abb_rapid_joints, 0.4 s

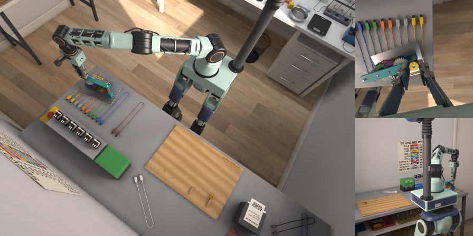R joints 37 70 -47 45 45 78 102, 442 -542 147, 0 0 -100, 16 -99 0, 24. Torso joints 405. Base. Camera 781 187 1173, -39 -14 -91, -56 82 11
MoveAbsJ [36.9,70.4,-46.8,44.9,44.9,77.6,102.1], vmax, fine, tool0;
g_MoveTo 24.0;
Set_torso [405.0];
Set_base [0.0,0.0,0.0];

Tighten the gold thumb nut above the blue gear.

MoveAbsJ [36.1,71.3,-50.0,44.7,47.9,78.5,135.2], vmax, fine, tool0;
g_MoveTo 10.4;
Set_base [-0.1,0.0,0.0];
